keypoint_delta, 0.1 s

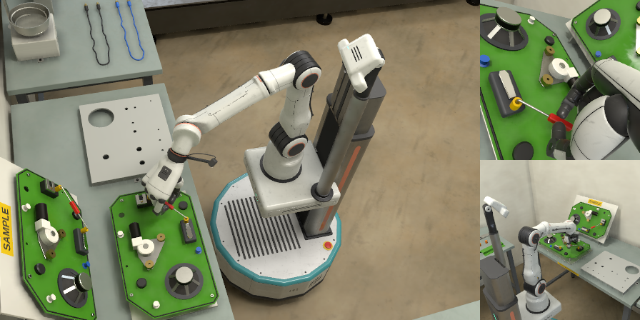R -102 1531 919, 0 100 0, -57 0 -82, 0, tips 25 51 154, 26 79 156, 9 64 89, -14 60 80, -31 59 73. Base. Camera 1601, 8 80 59, 100 -9 0

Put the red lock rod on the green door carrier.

R499506500501499500501500500t500506498i501493497m500500500r499500500l501500500 B500500500
